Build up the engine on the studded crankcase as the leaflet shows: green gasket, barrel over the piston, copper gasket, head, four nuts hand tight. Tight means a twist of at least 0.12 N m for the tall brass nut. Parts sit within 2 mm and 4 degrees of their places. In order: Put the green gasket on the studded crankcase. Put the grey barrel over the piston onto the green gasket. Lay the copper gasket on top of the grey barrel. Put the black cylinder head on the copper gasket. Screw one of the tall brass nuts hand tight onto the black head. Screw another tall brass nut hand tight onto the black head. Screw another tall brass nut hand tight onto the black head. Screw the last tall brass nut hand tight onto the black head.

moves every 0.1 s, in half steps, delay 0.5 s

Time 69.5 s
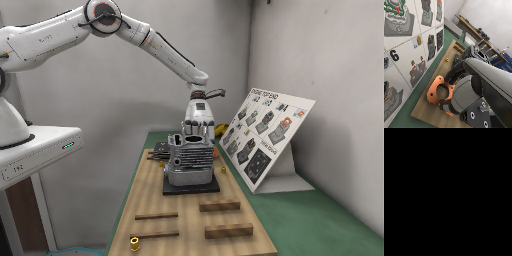C516 R511578444500600499505499400061t521525677i534606678m509608678r486558581l469559574e429463428

R496476498
R499472498
R499474498
R499486498
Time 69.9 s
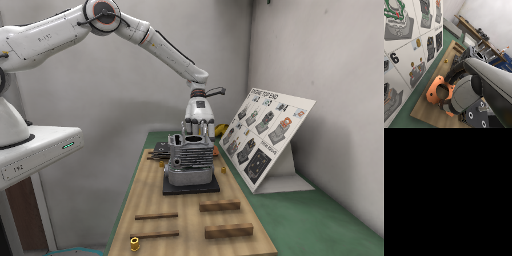C516 R511576444500600499505499400059t521526677i534606678m509607678r486560579l469559572e428462428

Rt501507499i500496500m500494499
Ri500495500
Rt500496501i500501501m500501501r501496515l501496513
R496504501500502500500t499488501i500508501m500508501l502496513
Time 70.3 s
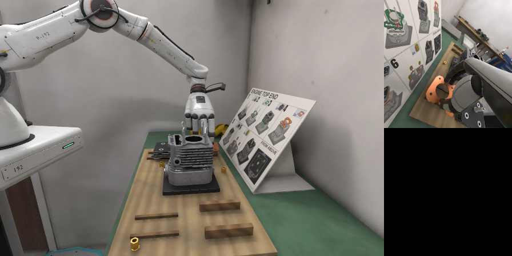C516 R511570444500600499505499400051t521532676i533602677m509604677r485561579l469559572e427459427

R496518508500506500500t499483501i500514501m500513501l501497510
R498528513500510500500t500482500i500516500m500516500r500500503
R496530511500510500500t500483500i500516500m500516500
R498526507
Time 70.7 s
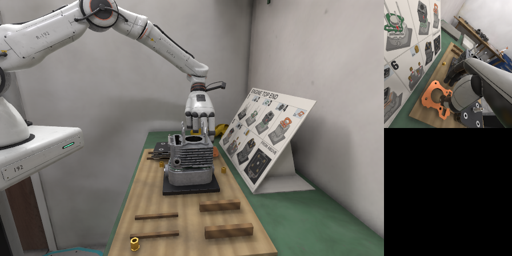C516 R511570444500600499505499400040t522538675i533598677m509599677r485561579l469559572e427459427

R497520503502502499500
R497514500
R499512498
R499510498
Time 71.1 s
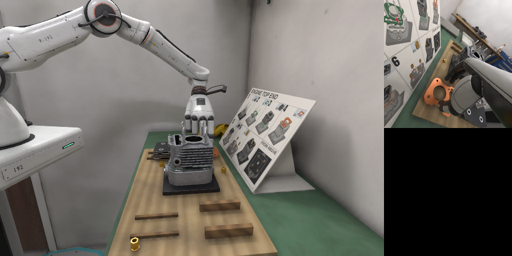C516 R511575447499600499499499400081t521516676i533617678m509617678r486557594l470555585e429465429

hold
hold
hold
R497500500498500501500
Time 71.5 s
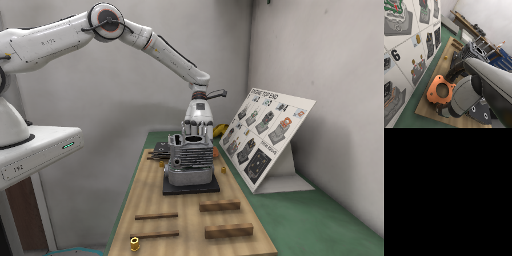C516 R511579447500600499498499400092t521510676i533623678m509623678r486557594l470555585e430467430

R497502500497500500500
hold
hold
hold
Rt500507500i500495500m500494500
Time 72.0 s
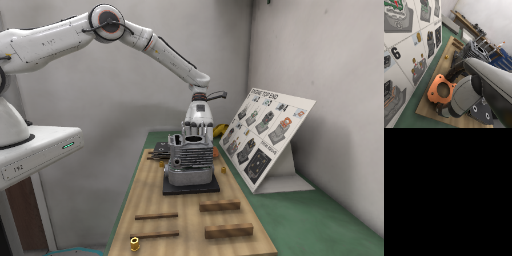C516 R511580447500600500498500400092t521510676i533623678m509623678r486557594l470555585e430468430

Rt500513500i500489500m500489500
Rt500513500i500489500m500488500
R499500498t500501500i500501500m500499500
Rt501505500i500499500m500499500r500501499l500501499
Rt501511500i500497500m499497499r500500496l501501497
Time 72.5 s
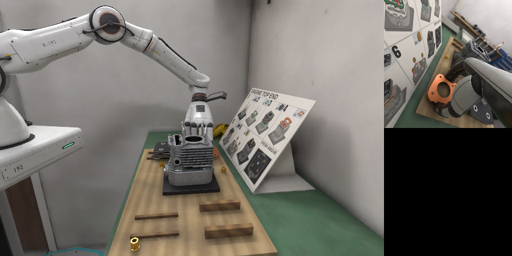C516 R511581447500600498498498400092t521510676i533623678m509623678r486557594l470555585e430469430

Rt501515499i500493499m499494498l501501496
Rm500494499r500500496l501501496
Rt502515499i499492499m500493499r500500496l501501496
Rr500500496
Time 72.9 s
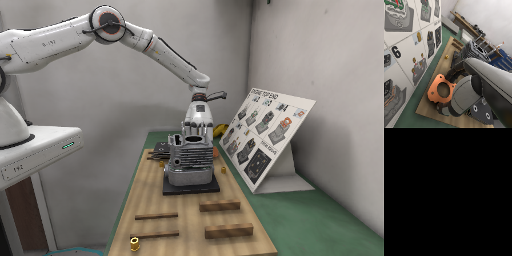C516 R511581447500600498498498400082t521514677i534617678m509617678r486557594l470555585e430469430

Rt502512499i499494500m500494499r499501496l500501497
Rt501506500i500497500m500497500r499501496l500500497
R497500497
R497498497r500502500l501500500
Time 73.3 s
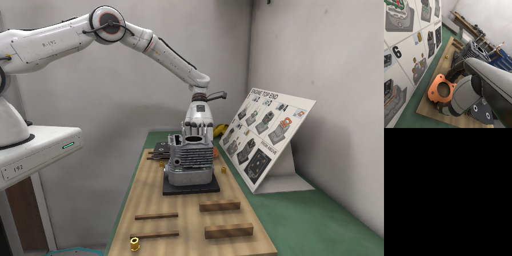C516 R511580447500600498498498400079t521516677i534617678m509616677r486557590l470556581e430469430

R497496497
R497494497r500501502l500500502
R499492498
R497490500t501507499i500496500m500497499
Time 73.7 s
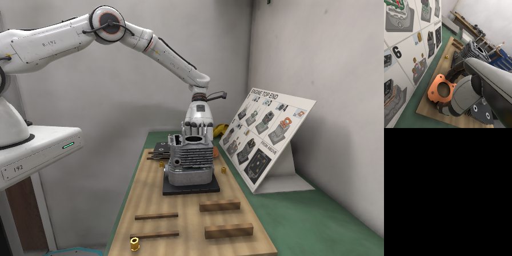C516 R511580447500600498498498400079t521516677i533617678m509616678r486558584l470557576e430469430

R497490500i500496500m500497499
R497488500t500505500i500496500m500496500
R499486498t500505500i500496500m500496500
R499482498t500506500i500496500m500496500r500500499l501500499
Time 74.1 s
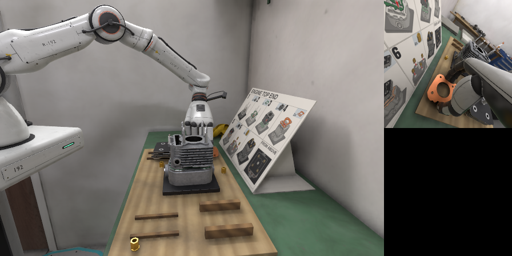C516 R511580447500600498498498400078t521517677i534616678m509615678r486559585l470558577e430468430

R497480497t499501500i500496500m500498500r500498508l501498507
R497478497t499501501i500496501m500496501
R497482500t499500500i500499500m500500501r500499507
R497490500t500507500i500497500m500497500r500501499l500501499
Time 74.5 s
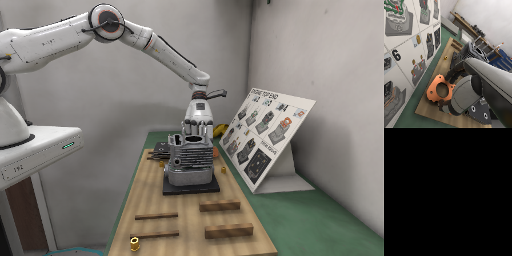C516 R511578447500600498498498400066t522524676i533611678m509611677r486559586l469557578e430467430

Rt500501500i500498500m500499500r500500501l500500501
Rt500499500i500499500m500498500l500500501
hold
R500502497500504503500t500493500i500505500m500504500
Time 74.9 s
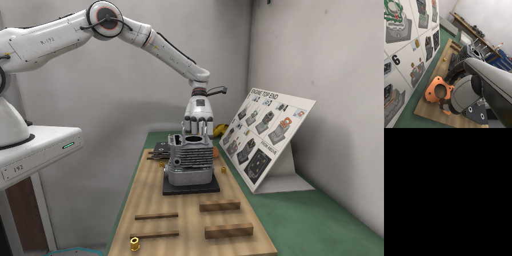C516 R511574447500600498498498400057t521528677i533606678m509607678r486557593l470555584e429465429

R502512496502510506500t500489500i500511500m500510500
R503518495502512506500t500485500i500514500m500514500
R502518496t500489500
R499514498501502502500
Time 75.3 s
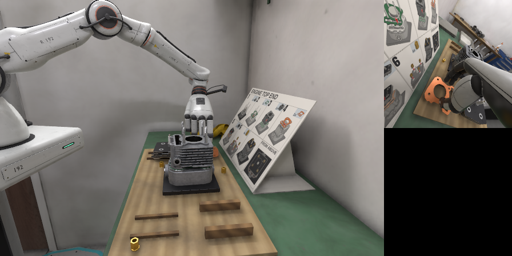C516 R511573447500600498498498400054t521530676i533604678m509605678r486557594l470555585e429465429

R499512498
R499508498
hold
hold
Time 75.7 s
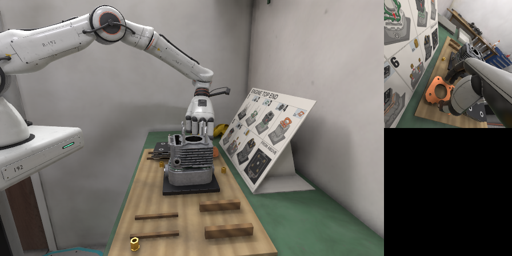C516 R512576447496600499492499400079t521517677i533617678m509616678r486557594l470555585e432471430

hold
Rt501511500i497495500m498497501
hold
Rt502511500i498495500m498497501
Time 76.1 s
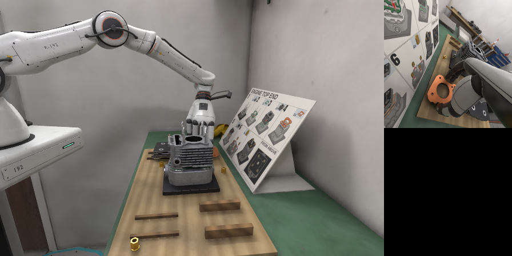C516 R512579447496600499491499400085t521513676i533619678m509619678r486557594l470555585e433472430

Rt502511500i499496500m498496501
Rt502511499i500496500m498496500
Rt501511499i500496500m499496500
Rt501511499i500496500m499495499
Rt500511499
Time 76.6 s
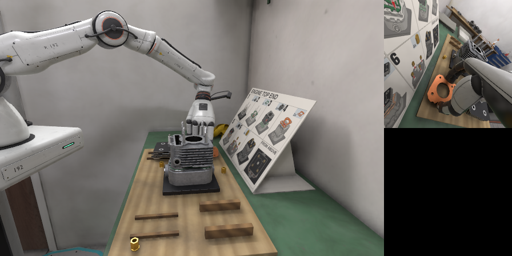C516 R512579447496600500491499400073t522522677i531615678m507617679r486557594l470555585e432472430

R497500497
Ri500499500m500494499
hold
hold
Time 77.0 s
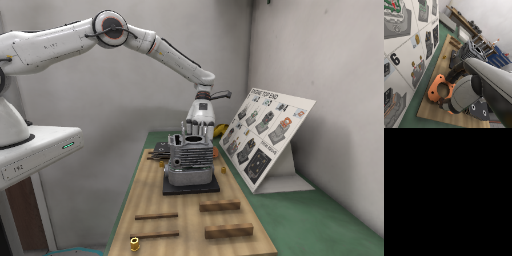C516 R512579447496600500492499400063t523529677i531612678m505615679r486557594l470555585e432472430

hold
R497498497
hold
R499496498
R497494500
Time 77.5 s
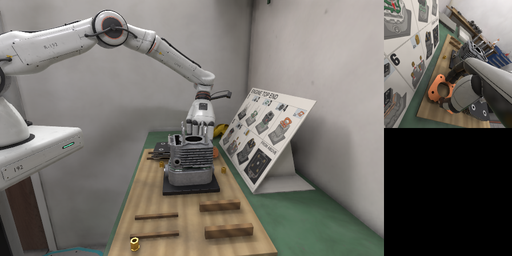C516 R512579447496600500492499400061t523531677i530611678m505615680r486557594l470555585e432472430

R497494500
R497492500
R499492498
R497490497
R497488497
R499486498
R499484498
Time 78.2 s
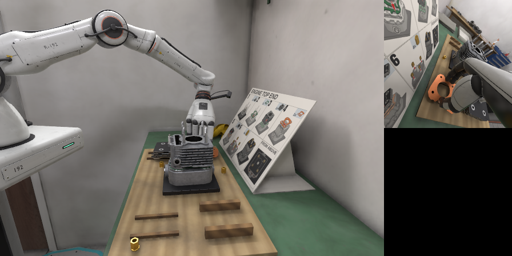C516 R512578447496600499492499400061t524531677i530611678m505615680r486557594l470555585e432471430

R497482500
R497482500
R497488500
hold
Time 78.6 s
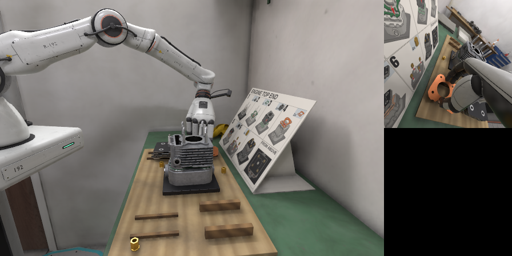C516 R512576447496600500492499400061t524531677i530611678m505615680r486557594l470555585e432470429

R497498497
hold
R499492498
R499472498
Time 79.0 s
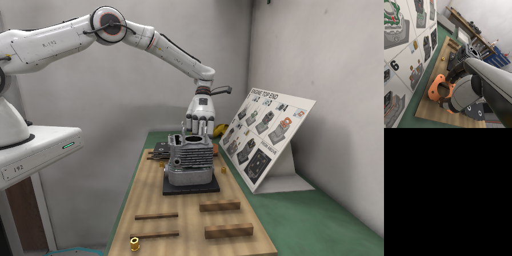C516 R512573447496600500492499400061t524531677i530611678m505615680r486557594l470555585e431469429

R497446500500498497500
R496428498499496498500
R496422498500494500500
R499422498501494502500
R499420496
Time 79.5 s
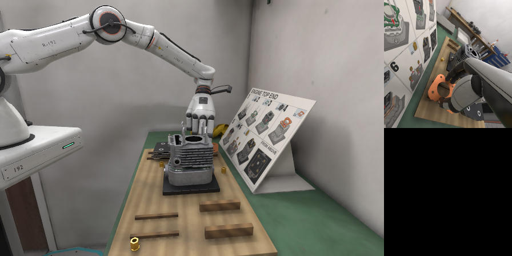C516 R512571447496600500491499400061t524531677i530611678m505615680r486557594l470555585e431468429

R494422490498496501500
R492422481498494501500
R486436462500494500500
R483450443500494500500
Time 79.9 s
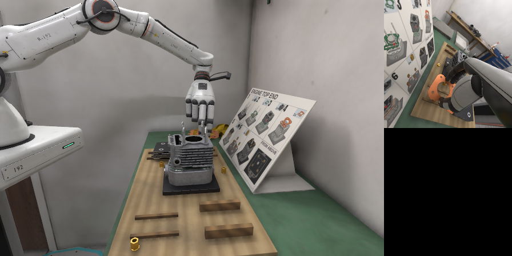C516 R512555447497600500496500400061t524531677i530611678m505615680r486557594l470555585e427459427

R477464433498494501500
R476472428497494500500
R476476426499494498500
R476476426500494500500
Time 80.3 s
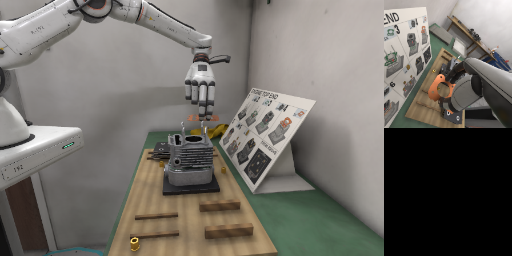C516 R511540444496600500499500400061t524531677i530611678m505615680r486557594l470555585e424453424

R477478423498494501500
R477478423498496501500
R476478426498496501500
R476478426497494500500
